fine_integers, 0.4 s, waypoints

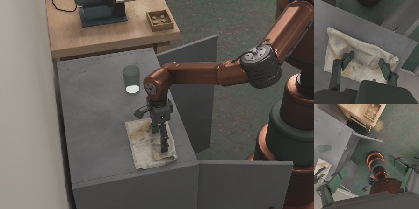R 501 94 1326, 0 0 -100, 0 -100 0, 138. L 355 687 918, -1 0 -100, -77 64 1, 93. Camera -309 1710 2177, 41 -62 -67, -85 -53 -3
50148,9381,132612,-31406,11,24,13800,35510,68659,91803,13353,-28363,-81,9315

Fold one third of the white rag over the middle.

50169,9399,132602,-31407,6,25,13797,34893,69207,91372,13322,-28323,-162,10391
